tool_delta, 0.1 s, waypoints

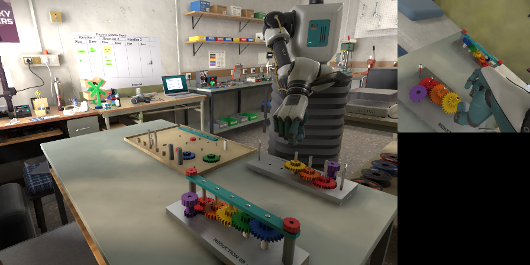R 263 234 614, 7 99 -8, -63 -2 -78, 19, tips 17 23 107, 17 70 108, 6 44 74, -10 40 66, -21 39 59. Base. Camera 1160, -1 30 95, 100 3 0

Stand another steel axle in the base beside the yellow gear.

R495502496500498501494t501504500i501496500m500500500r500501500l500500499 B500500500
